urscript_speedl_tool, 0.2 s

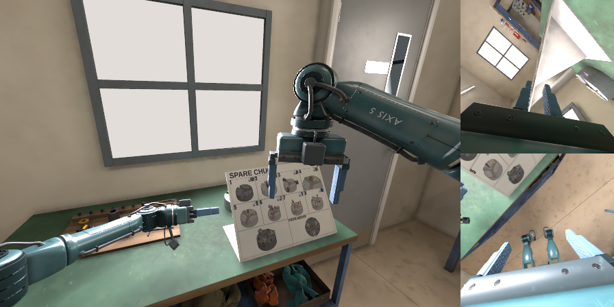R 146 184 334, 0 100 0, 99 0 -17, 110. L -54 360 540, 96 6 29, -28 49 83, 24. Base. Head 9 16. Camera 516, 0 28 96, 100 0 0

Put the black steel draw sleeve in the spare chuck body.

speedl(in_tool([0.000, 0.000, 0.000, 0.00, 0.00, 0.00]), a=5) # right
rq_move(0) # right
speedl(in_tool([0.011, -0.001, 0.014, 0.00, 0.00, 0.00]), a=5) # left
rq_move(200) # left
set_base([0.000, 0.000, 0.00])
set_head([0.00, 0.00])
